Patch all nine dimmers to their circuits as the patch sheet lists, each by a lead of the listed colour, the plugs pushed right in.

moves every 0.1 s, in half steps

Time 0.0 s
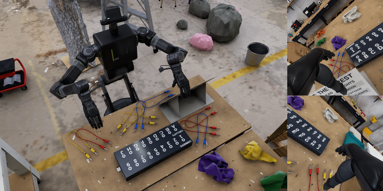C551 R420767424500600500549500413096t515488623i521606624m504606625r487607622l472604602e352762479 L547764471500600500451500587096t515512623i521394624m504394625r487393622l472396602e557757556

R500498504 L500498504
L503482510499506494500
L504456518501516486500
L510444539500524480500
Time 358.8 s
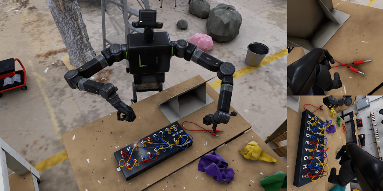C551 R461766418493589455599499484016t517525606i517569608m506543574r490541566l478539560e379740485 L604819437507598480526479406017t517476606i517431608m506457574r490460567l478461559e621741491

R391470532506504499500 L504518502505532475500
R391470532504504502500 L504518502505532475500
R397472531504504502500 L506520501506532477500
R408474528 L506520501506532477500
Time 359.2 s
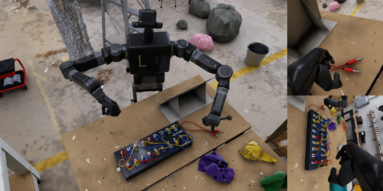C551 R439760424492590457598500481016t517525606i517569608m506543574r490541566l478539560e369736501 L605823437519596481500481402017t517476606i517431608m506457574r490460567l478461559e617742486

R442482518 L506518501506532477500
L506518501505534475500e480500480
R498498502 L506520503503534476500e480500478
L506520501504534477500
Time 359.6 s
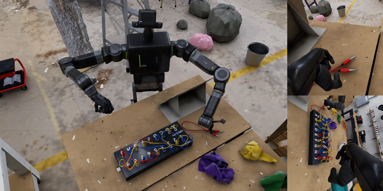C551 R432758426492590458598500481016t517525606i517569608m506543574r490541566l478539560e367735507 L607827437530593479474487404017t517476606i517431608m506457574r490460567l478461559e613742482

L506520501506532477500
L506520501506532477500
L506522503504530477500
L506522503504528479500
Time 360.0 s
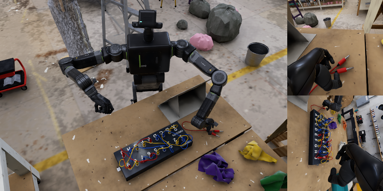C551 R432758426492591458598500481016t517525606i517569608m506543574r490541566l478539560e367735507 L609831437539589475452496412017t517476606i517431608m506457574r490460567l478461559e609745479

L504516502503518488500
L502506502
hold
L500498502500500500500
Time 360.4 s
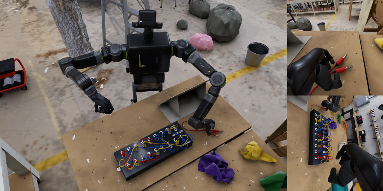C551 R432758426492591458598500481016t517525606i517569608m506543574r490541566l478539560e367735507 L609834437542587473445500416017t517476606i517431608m506457574r490460567l478461559e608746478

hold
hold
L502498502
R502498504 L504500502
hold
hold
R502498502
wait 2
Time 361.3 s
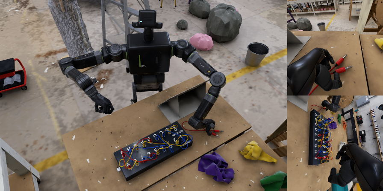C551 R432758426492591458598500481016t517525606i517569608m506543574r490541566l478539560e367735507 L610834437542587473445500416017t517476606i517431608m506457574r490460567l478461559e608746478

L508514495500502500500
L513530487
L511536489500502500500
L504530496
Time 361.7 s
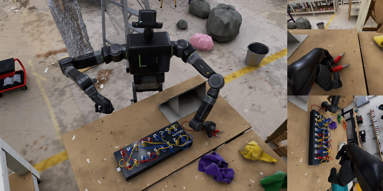C551 R432758426492591458598500481016t517525606i517569608m506543574r490541566l478539560e367735507 L611839435542587472444500417017t517476606i517431608m506457574r490460567l478461559e606749477

L498518498
L496508496
L497508494
L497510494
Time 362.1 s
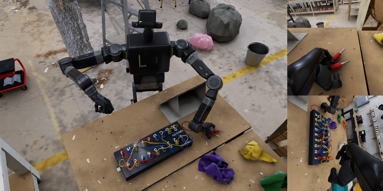C551 R432758426492591458598500481016t517525606i517569608m506543574r490541566l478539560e367735507 L610841434542587472444501417016t517476606i517431607m506457574r490460567l478461559e603751476

hold
hold
Lr500500499
Li499499501
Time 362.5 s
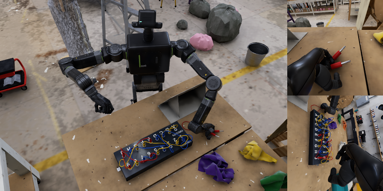C551 R432758426492591458598500481016t517525606i517569608m506543574r490541566l478539560e367735507 L610842434542587473444501417016t517476606i517431607m506457574r490460567l478461559e603752476

hold
Lt501496500i501504501
hold
Lt501496500i501504500
